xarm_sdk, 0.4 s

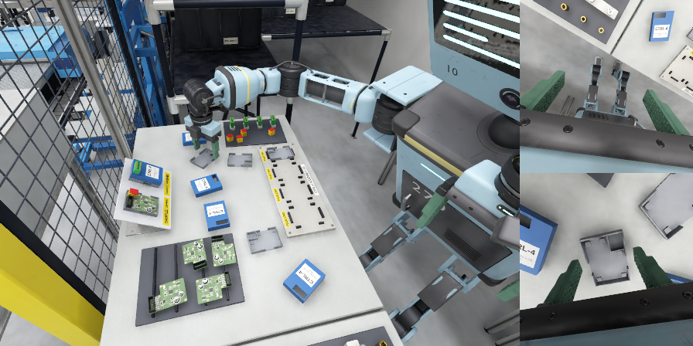R 497 -580 34, 0 0 -100, -46 89 0, 73. L 354 92 297, 0 0 -100, 0 -100 0, 110. Base. Camera 699 112 624, -37 -61 -70, -87 49 3
right.set_servo_cartesian([497.5, -580.2, 33.8, 180.0, 0.0, -152.5])
right.set_gripper_position(562)
left.set_servo_cartesian([353.6, 92.4, 296.7, -180.0, 0.0, 0.0])
left.set_gripper_position(850)
base.move(0.0, 0.0, 0.0)

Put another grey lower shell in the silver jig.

right.set_servo_cartesian([495.5, -581.1, 16.3, 180.0, 0.0, -152.5])
left.set_servo_cartesian([353.7, 92.5, 296.7, -180.0, 0.0, 0.0])
base.move(0.0, -0.1, 0.0)
